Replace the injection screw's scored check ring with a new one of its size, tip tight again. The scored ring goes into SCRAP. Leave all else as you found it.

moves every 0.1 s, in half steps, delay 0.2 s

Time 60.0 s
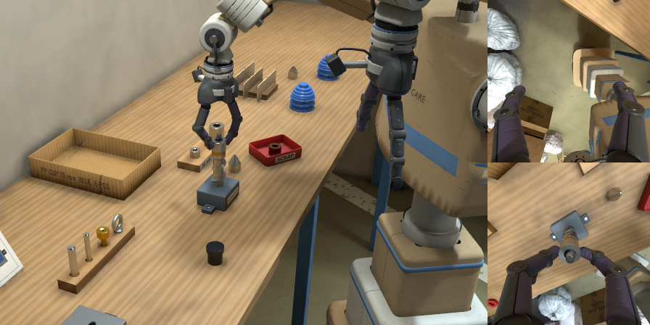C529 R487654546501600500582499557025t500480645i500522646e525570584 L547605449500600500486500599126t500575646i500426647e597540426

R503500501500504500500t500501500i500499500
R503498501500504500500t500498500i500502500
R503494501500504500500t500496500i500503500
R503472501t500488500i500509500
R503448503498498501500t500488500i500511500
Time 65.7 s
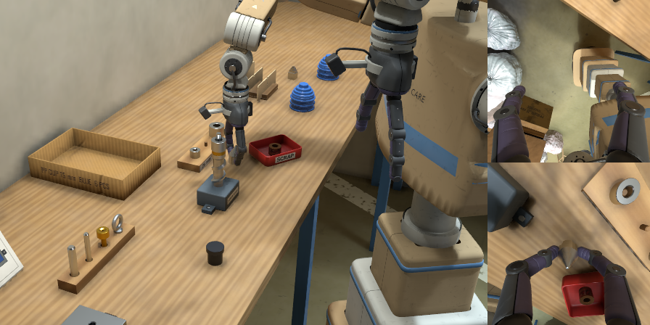C529 R495679580500600500465500594023t500479646i500519646e521582620 L547605450500600500486500599126t500575646i500426647e597540426

R500398496500482500500
R500398489502482499500
R498400479502482499500
R493408464500482500500e523444448
R488432442500482500500e519452422
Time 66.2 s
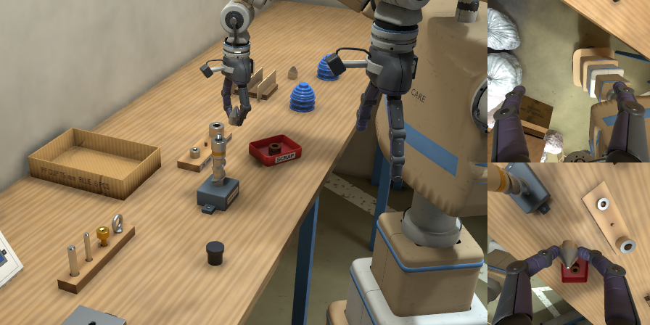C529 R495652579500600500451500587023t500479645i500519646e527566620 L547605450500600500486500599126t500575646i500426647e597540426

R484458422500482500500e506476404
R479480411500482500500
R479494411500484500500
R483506420500486500500
R487510436498486501500
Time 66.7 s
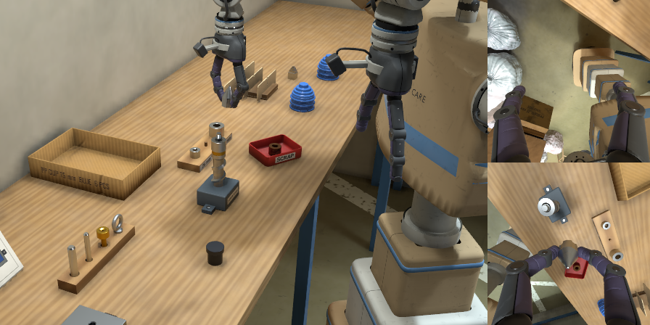C529 R490637561500600500436500577023t500479645i500519646e531557599 L547605449500600500486500599126t500575646i500426647e597540426

R495514463498490501500
R499516487
R500518500499496503500
R502516504
R503510503
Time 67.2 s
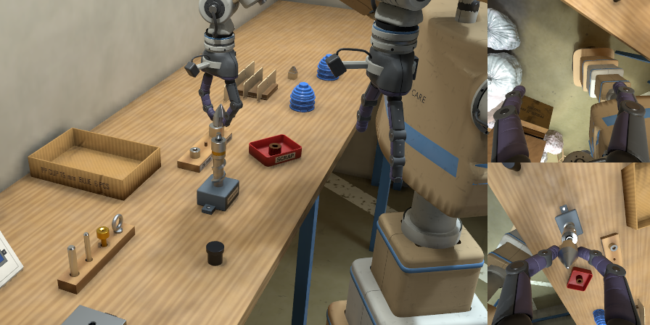C529 R486640546501600501429500570023t500479645i500519646e530562583 L547605449500600500486500599126t500575646i500426647e597540426

hold
hold
hold
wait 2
R502498506
R503498507
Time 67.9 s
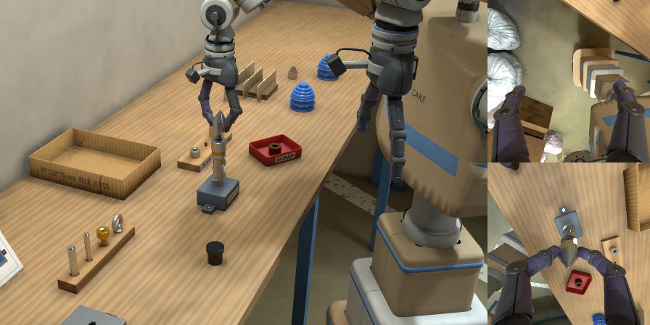C529 R486643546500600500428500569023t500479645i500519646e529563584 L547605449500600500486500599126t500575646i500426647e597540426

hold
hold
hold
R503500501t500520492i500472487
R501504502t500519493i500474489
R501510502t500518493i500475489
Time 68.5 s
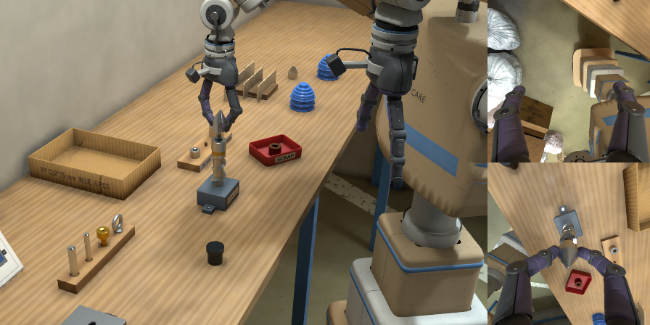C529 R486643547500600500428500569023t500479645i500519646e529563584 L547605449500600500486500599126t500575646i500426647e597540426

R502512504t500517493
R503508503i500475490
R503504503500506500500t500516494i500476490
R503502503500544500500
R503502503500586500500
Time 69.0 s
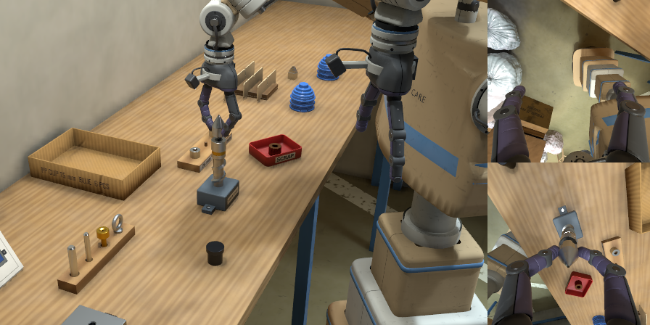C529 R486646547500600500428500570023t500480645i500519646e528565584 L547605449500600500486500599126t500575646i500426647e597540426

R503502503500604500500
R503502503500608500500e496510495
R503502503500610500500
R503502503500610500500e500504496
R503502503500610500500e502500495
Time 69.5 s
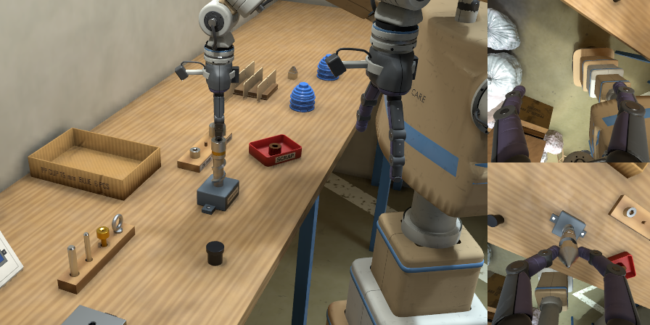C529 R487646547500600501503499600023t500480645i500519646e526567584 L547605449500600500486500599126t500575646i500426647e597540426

R503500503500608500500e500502496
R503502501500610500500e498506496
R503502501500608500500e500504496
R503500501500606500500e500502496
R503500501500608500500e498506496
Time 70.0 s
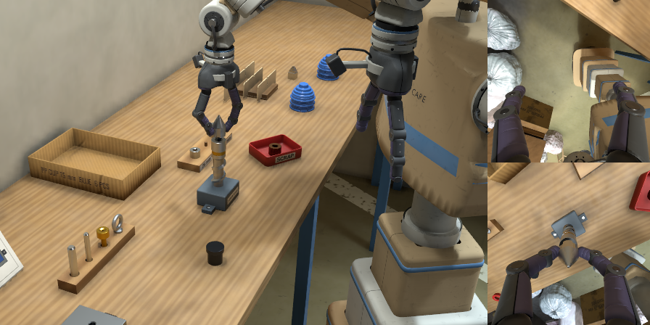C529 R487646546500600500588500548023t500480645i500519646e527567584 L547605449500600500486500599126t500575646i500426647e597540426

R501502502500610500500e498506496
R501500502500610500500e501504497
R501500502500608500500e500504496
R501500502500608500500e498506496
R501500502501608502500e500502496
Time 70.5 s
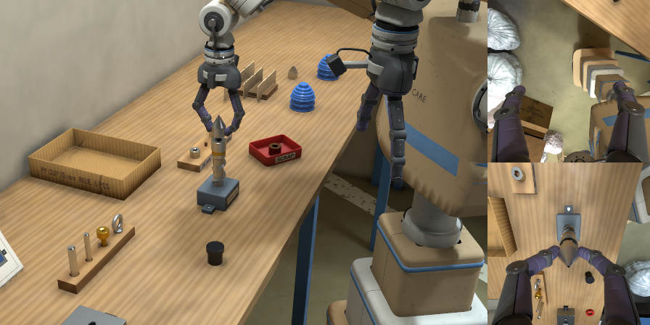C529 R487646546501600500587499450023t500480645i500519646e527567584 L547605449500600500486500599126t500575646i500426647e597540426

R501500502501610502500e498504496
R501500502500606500500e499504498
R500500504498608501500e497504499
R500500504500610500500e499504498
R500500504500608500500e499504498
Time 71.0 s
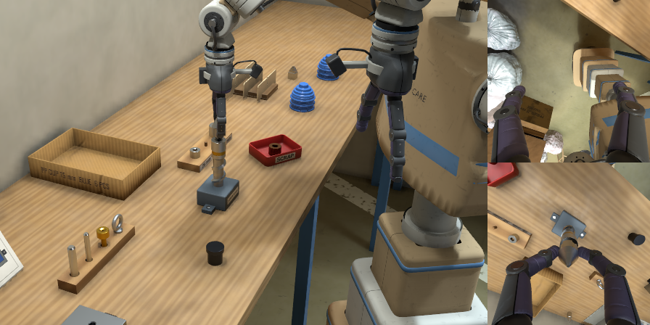C529 R487646545500600500503500400023t500480645i500519646e526568584 L547605449500600500486500599126t500575646i500426647e597540426

R500500504500608500500e499504498
R502500504500608500500e499504498
R502500504501608502500e499504498
R502500504501600502500
R502500506500564500500
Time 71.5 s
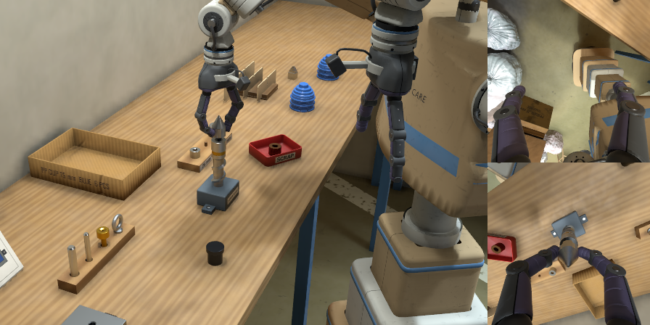C529 R486647546500600500416500445023t500480645i500519646e526568584 L547605449500600500486500599126t500575646i500426647e597540426

hold
R502500504500504500500
hold
Ri500477491
Rt500512496i500482494
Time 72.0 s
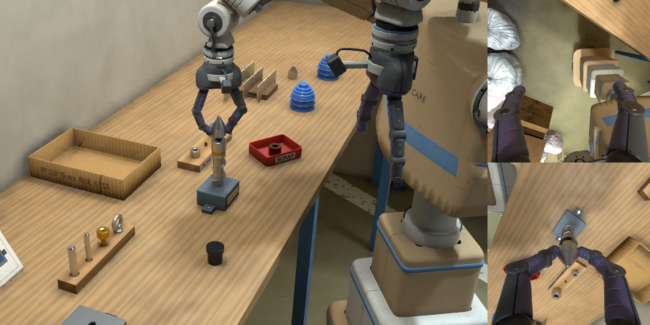C529 R486647546500600500402500481023t500479645i500519646e526569584 L547605449500600500486500599126t500575646i500426647e597540426

R502500506500498500500t500504499i500494499
R502500506500496500500t500499500i500501500
R502500504500490500500t500497500i500503500
R502500504500480500500t500495500i500505500
R503500503498446501500t500493500i500508500
R506498504498410501500i500506500
R506496504500394500500t500498500e514478496
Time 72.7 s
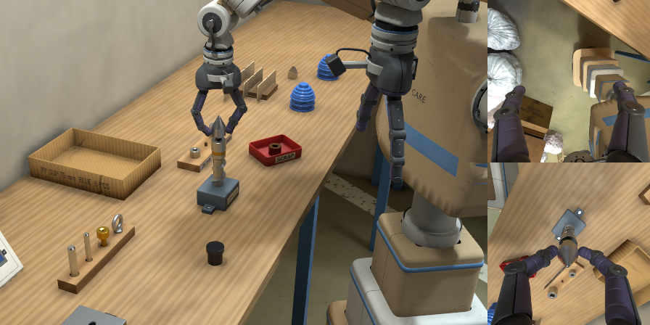C529 R485647546500600500404500473030t500476646i500522647e526569584 L547605449500600500486500599126t500575646i500426647e597540426

R503496503500392500500
R503496503500394500500
R503498501500396500500
R502498504500392500500e501500497
R502498504498392501500
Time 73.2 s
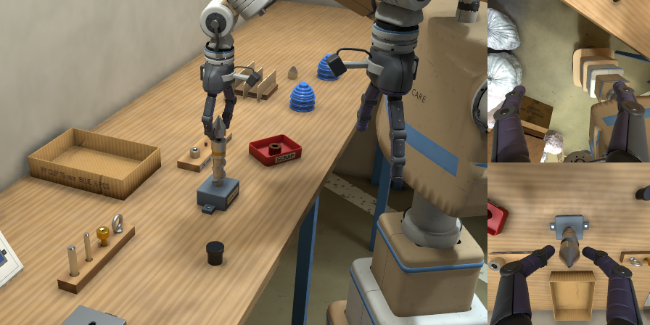C529 R486647545500600500465500406041t500471646i500528647e529564584 L547605449500600500486500599126t500575646i500426647e597540426

R502498504498392501500e497504499
R503496503500392500500e497508497
R503496503500392500500
R503498503500392500500e500504496
R503498503500392500500
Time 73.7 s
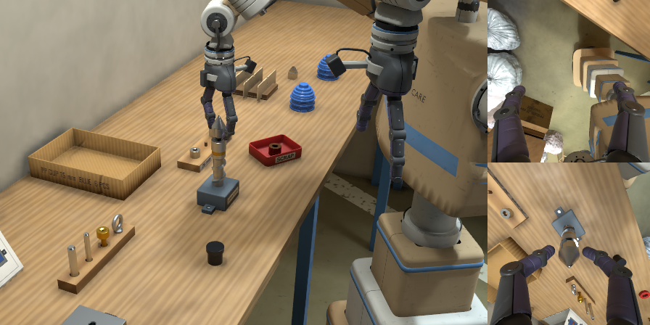C529 R487647546500600500562500421040t500471646i500528647e529563584 L547605449500600500486500599126t500575646i500426647e597540426

R503498503500390500500e498504496
R503496503500390500500e497504497
R501498502500396500500e498504496
R501498502500394500500e501504497
R503498503498394501500e499504498
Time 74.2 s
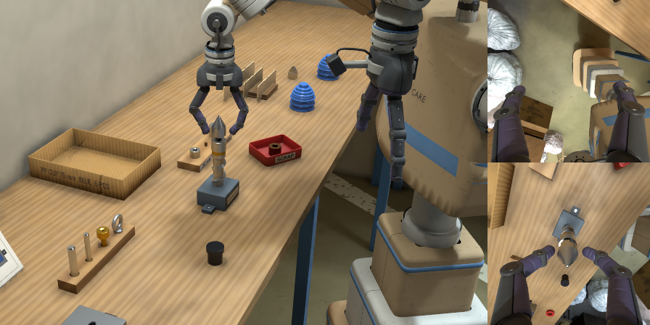C529 R488647546501600500599499513040t500471646i500528647e529563584 L547605449500600500486500599126t500575646i500426647e597540426

R503496503498394501500e497504499
R502496504500392500500e498504496
R502498504501392502500e500502496
R503498501500394500500e502502499
R503496503500392500500e499502498
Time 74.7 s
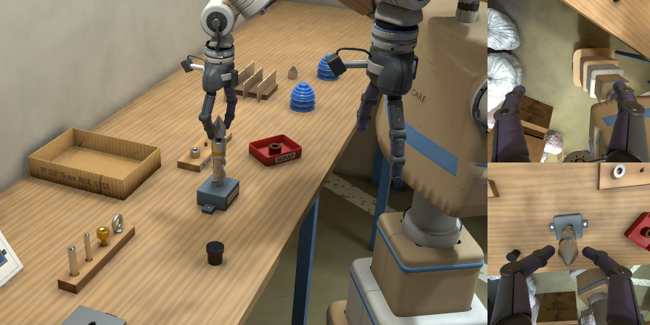C529 R487646547501600500541499591040t500471646i500528647e529563584 L547605449500600500486500599126t500575646i500426647e597540426

R502498504500392500500
R502500504500392500500e498504496
R503498503498400501500
R503498503500440500500
hold
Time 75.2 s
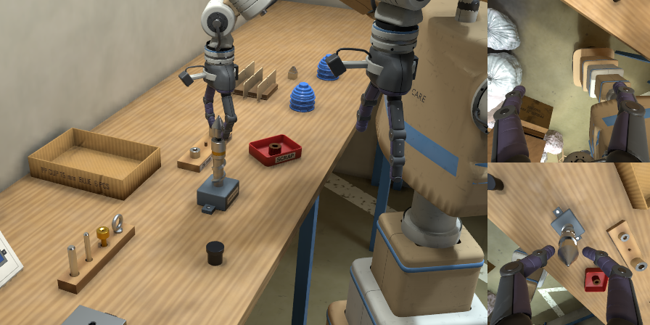C529 R486646547500600501443499582041t500471646i500528647e530562584 L547605449500600500486500599126t500575646i500426647e597540426

hold
hold
Rt500504500i500495500
hold
Rt500504500i500495500
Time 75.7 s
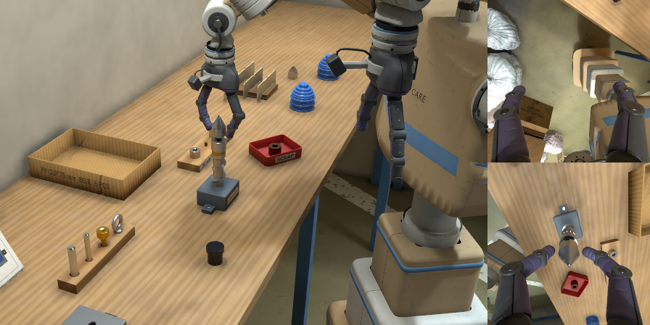C529 R486646547500600501424499564040t500471646i500528647e530562584 L547605449500600500486500599126t500575646i500426647e597540426

Rt500504500i500495500
Rt500504500i500495500
Rt500504500i500495500
Rt500504500i500500499
Rt500505498i500491497
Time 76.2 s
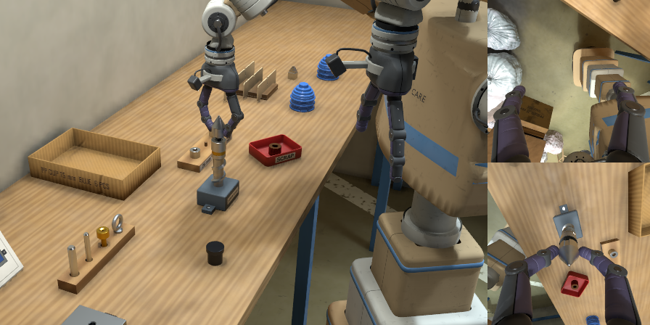C529 R486646547500600501424499565027t500478646i500521647e530562584 L547605449500600500486500599126t500575646i500426647e597540426

Rt500511496i500482493
Rt500515494i500474490
R502496504498506501500
R503496503498544501500t500515494
R503498501500588500500t500516494
R503496501500606500500
R503496503500608500500
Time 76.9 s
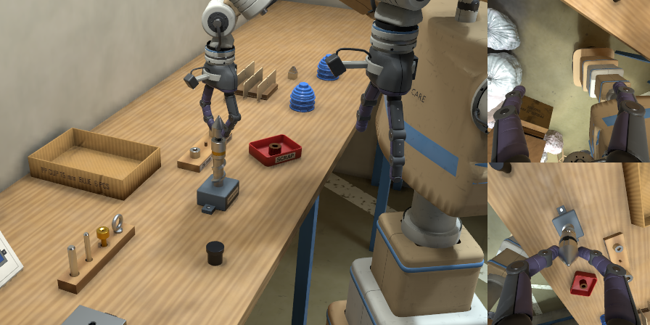C529 R486647547500600500434499575024t500480646i500519646e530562585 L547605449500600500486500599126t500575646i500426647e597540426

R502496504500608500500
R502498504500606500500
R502498504500608500500e497510497
R502496504500608500500e502500495
R502496504500610500500e502500495
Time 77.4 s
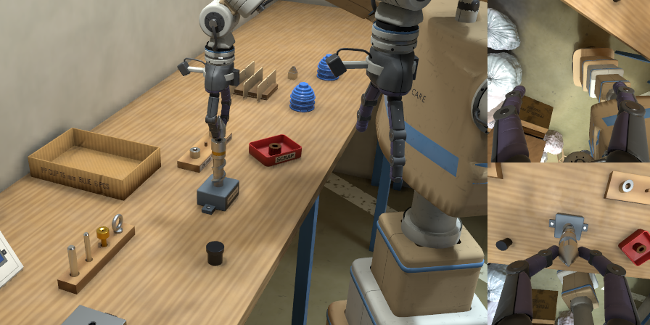C529 R487647547501600500539500592023t500480646i500519646e526568585 L547605449500600500486500599126t500575646i500426647e597540426

R502498504500610500500e500502496
R502496506501608502500e500502496
R502496506501608502500e501502493
R502496506500608500500e501502493
R502496506500610500500e501500493
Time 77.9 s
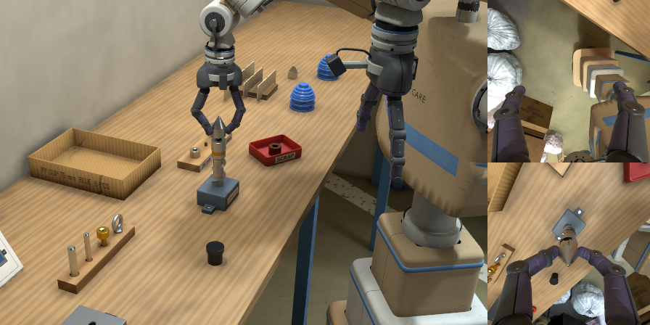C529 R488647546500600500599500513023t500480646i500519646e526567585 L547605449500600500486500599126t500575646i500426647e597540426

R504498505500610500500e501500493
R504496505500610500500
R504496505500606500500e499504494
R504496505500608500500e502498495
R504496505500610500500e502500495
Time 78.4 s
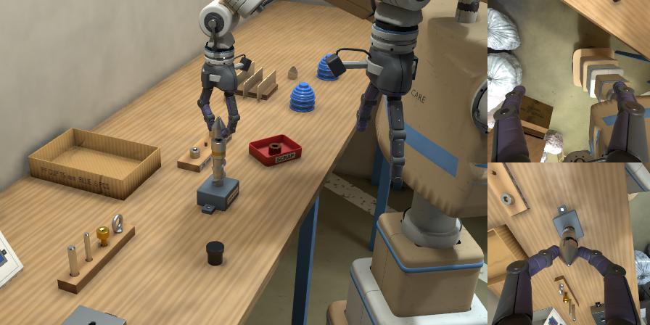C529 R487647545500600500562500421023t500480646i500519646e526568585 L547605449500600500486500599126t500575646i500426647e597540426

R504498505500608500500e500502496
R506496504500608500500e500502496
R506496504500608500500e500502496
R504498505500608500500e500504496
R505498502500608500500e500504496
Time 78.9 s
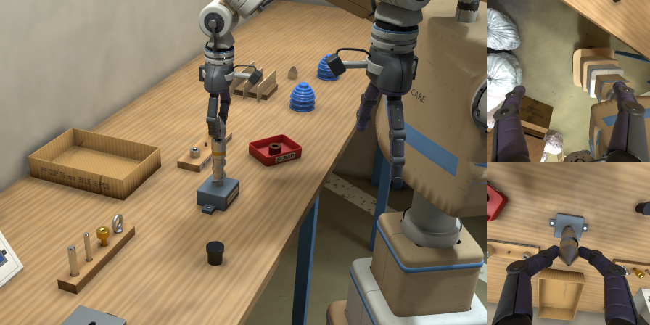C529 R486647545499600500464500407023t500480646i500520646e526567585 L547605449500600500486500599126t500575646i500426647e597540426

R505496502500608500500e500504496
R503496503500604500500
R503498503500564500500
hold
R503496503498502501500
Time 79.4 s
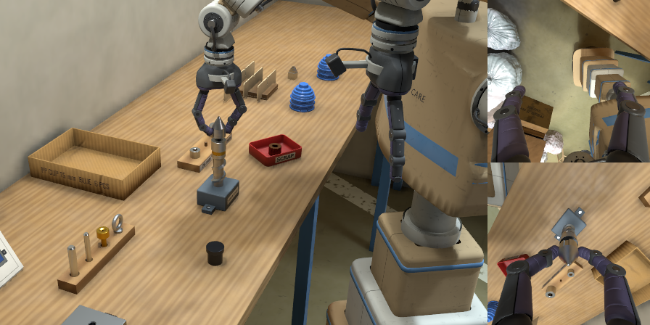C529 R486647546500600501403500478023t500480646i500520646e526569584 L547605449500600500486500599126t500575646i500426647e597540426

hold
R503496503500500500500
hold
hold
hold
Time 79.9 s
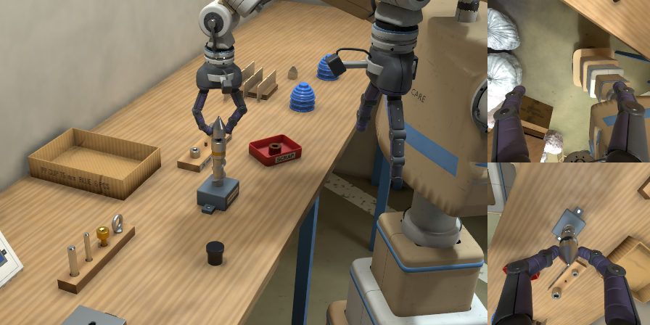C529 R486647546499600500402500481023t500480646i500520646e525569585 L547605449500600500486500599126t500575646i500426647e597540426

hold
R505496502
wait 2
R504496500500498500500t500508497i500488496
R504496500500494500500t500501500i500499500
R505496502499490498500t500498500i500502500
R505496502499480498500t500496500i500504500
R503498501500446500500t500492500i500507500e508488494
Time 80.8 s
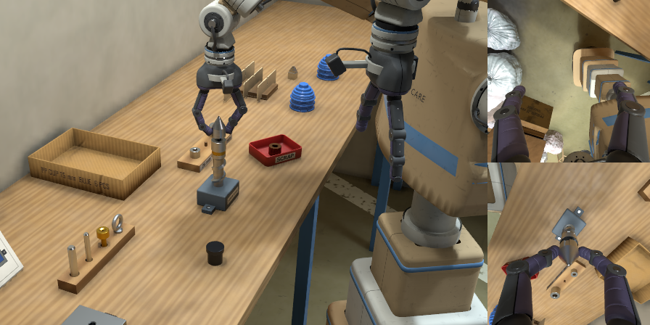C529 R486647546500600500402500478026t500479646i500521647e526569585 L547605449500600500486500599126t500575646i500426647e597540426

R503498501500412500500t500494500i500507499
R502496504500396500500i500504499
R502498506498392501500i500501500
R502498506498394501500
R502498504500392500500e507496495
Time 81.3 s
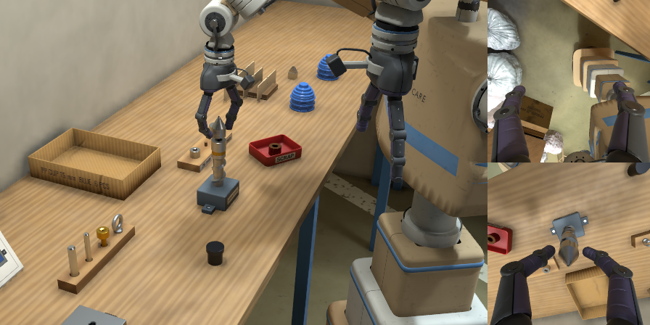C529 R486646545500600500439500421040t500472646i500528646e528565584 L547605449500600500486500599126t500575646i500426647e597540426

R503498501500392500500
R503498501500392500500e500502496
R503496503500394500500e497506497
R502498504500392500500
R502498504500394500500e500504496
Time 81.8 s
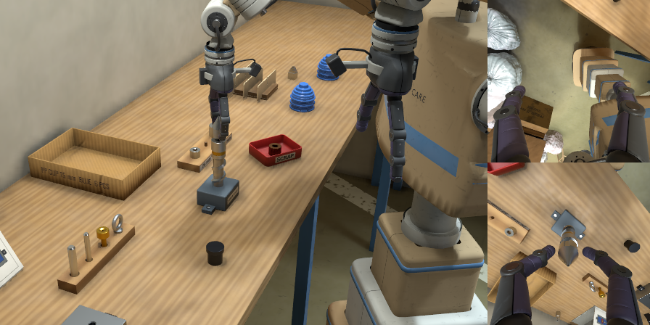C529 R487646545500600500536500407040t500472646i500528647e529563584 L547605449500600500486500599126t500575646i500426647e597540426

R503498503500394500500e497508497
R503498503500392500500e497506497
R503498501500392500500e498504496
R503498501500392500500
R503498503500392500500e501502497
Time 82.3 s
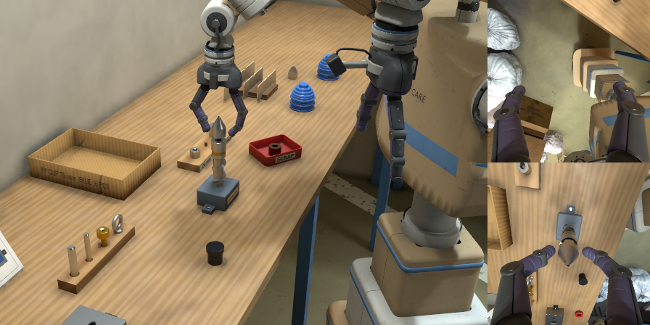C529 R487646546501600500598500482040t500472646i500528647e529563584 L547605449500600500486500599126t500575646i500426647e597540426

R503496503498392501500
R502498504498394501500e498504501
R503498503500392500500e497508497
R503498503500392500500e497506497
R502498504500394500500e498502496
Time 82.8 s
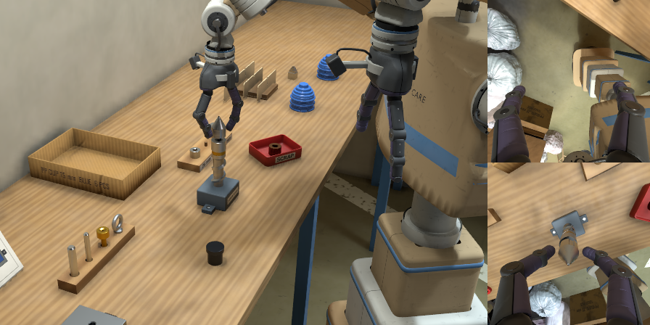C529 R488647547501600500567500575040t500472646i500528647e530563584 L547605449500600500486500599126t500575646i500426647e597540426

R502498504500394500500e498504496
R503498503500392500500
R503498503498392501500e499502498
R503496503498392501500e496506500
R502498504500400500500
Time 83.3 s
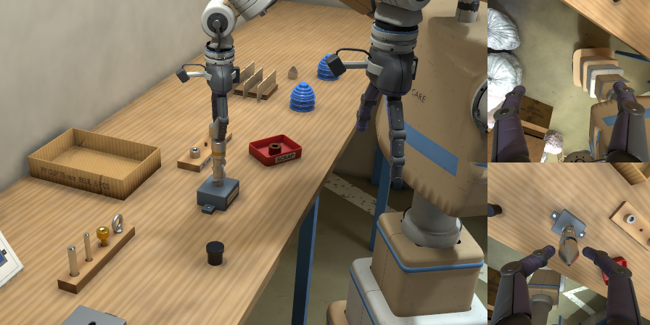C529 R487647547500600501472499596040t500472646i500528647e530562584 L547605449500600500486500599126t500575646i500426647e597540426

R501498502500438500500
R503498503500480500500
hold
hold
hold
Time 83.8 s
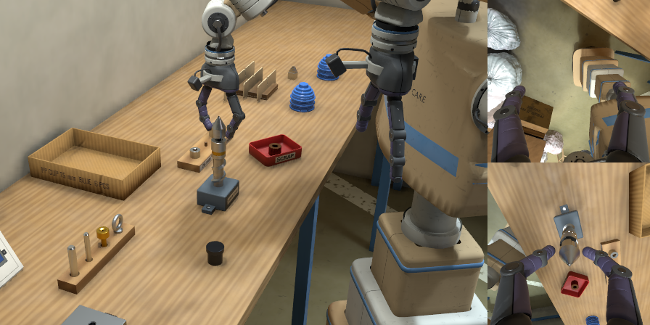C529 R486647547500600501423500564040t500472646i500528647e530562584 L547605449500600500486500599126t500575646i500426647e597540426

hold
R501498502
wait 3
Rt500505500i500494500
hold
Ri500494500
Rt500504500i500494500
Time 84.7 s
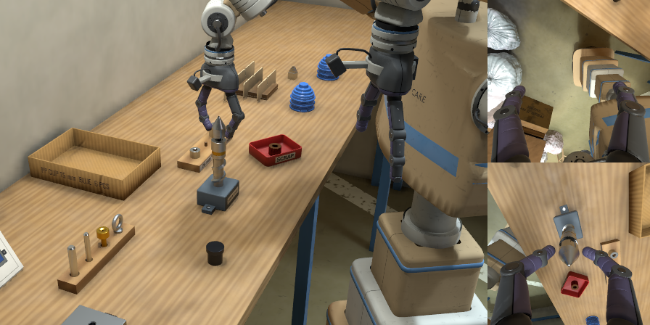C529 R486647547500600501424500564038t500473646i500527647e530562584 L547605449500600500486500599126t500575646i500426647e597540426

Rt500504500i500494500
Rt500504500i500499499
Rt500503499i500493498
Rt500509497i500484494
Rt500515494i500475490
Rt500515494i500475489
R503498503500524500500t500516494i500475490
R503498501500568500500
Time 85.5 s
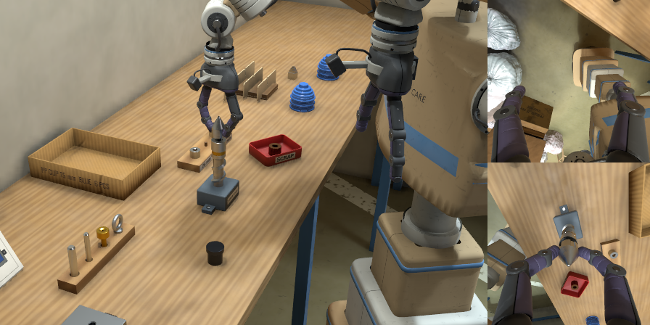C529 R486647547500600501424500564024t500479646i500520647e530562584 L547605449500600500486500599126t500575646i500426647e597540426

R503498501500600500500
R503498503498608501500
R503498503500610500500
R503498503500610500500
R503498503500610500500e493514494
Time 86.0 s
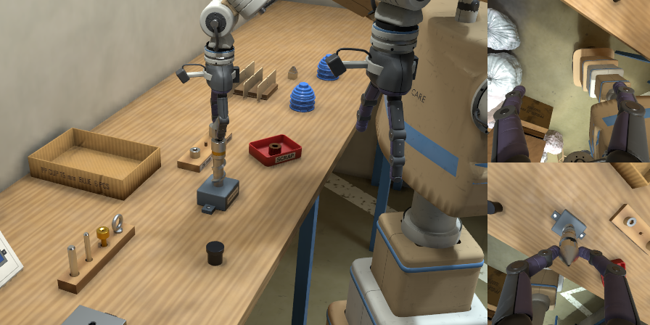C529 R487647547500600500488500599024t500479646i500520647e528565585 L547605449500600500486500599126t500575646i500426647e597540426

R503498503500606500500e499506492
R503498501500610500500e500502491
R503498503500608500500e499502494
R503498503500610500500e499504494
R503498503500608500500e501500493
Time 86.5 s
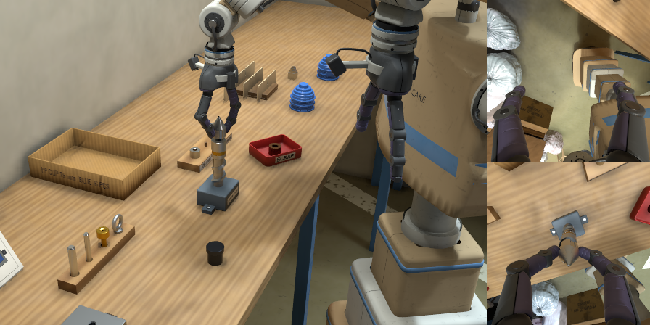C529 R487647546501600500580500560024t500480646i500520647e526567585 L547605449500600500486500599126t500575646i500426647e597540426

R503498503500610500500
R503498503500608500500e498506494
R503498503500610500500e501500493
R503498503500608500500e501500493
R503498503500610500500e499504494
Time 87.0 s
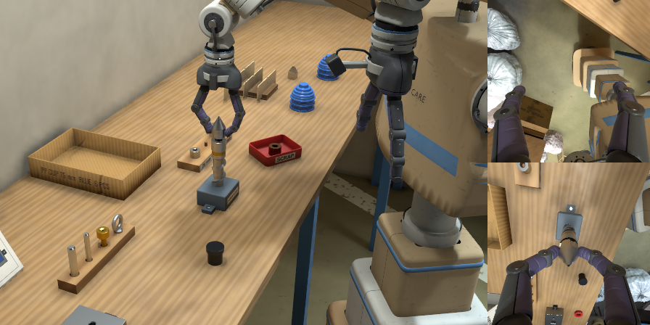C529 R487647546500600500593500462024t500479646i500520647e526568585 L547605449500600500486500599126t500575646i500426647e597540426

R503498503500610500500e499504494
R503498503500610500500e498506496
R503498503500608500500e498506496
R503498503500608500500e500502496
R503498503500610500500e501502497
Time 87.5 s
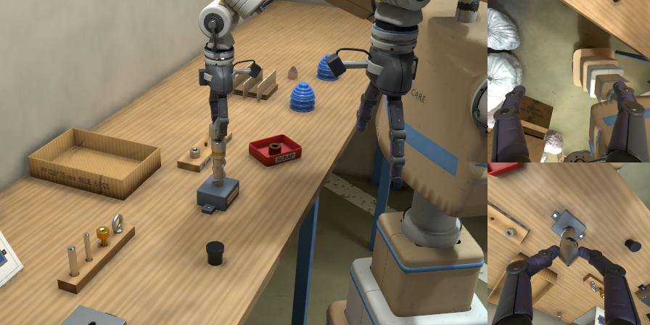C529 R487647545500600500515500401024t500479646i500519647e526568584 L547605449500600500486500599126t500575646i500426647e597540426

R503498503500610500500e501502497
R503498503500608500500e499504498
R503498503500606500500e499504498
R503498503500610500500e499504498
R503498503500584500500
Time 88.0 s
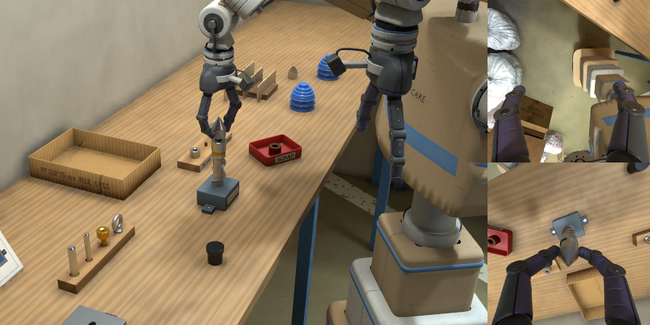C529 R486647546500600500422500437024t500479646i500520647e526568584 L547605449500600500486500599126t500575646i500426647e597540426

R503498503500540500500
hold
hold
Rt500512496i500481493
R503498503500496500500t500504499i500493498
R503498503500490500500t500499500i500501500
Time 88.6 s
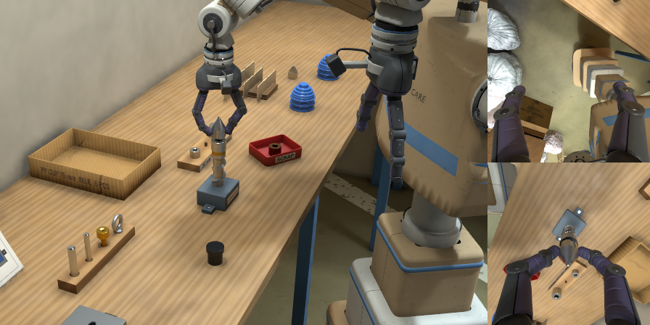C529 R486647546500600500402500481024t500479646i500520647e526569584 L547605449500600500486500599126t500575646i500426647e597540426

R503498503498478501500t500497500i500503500
R503498501498444501500t500495500i500505500
R503498503500412500500t500492500i500508500
R503496503500396500500t500495500i500506500
R502496504500392500500t500498500i500503500e515480494
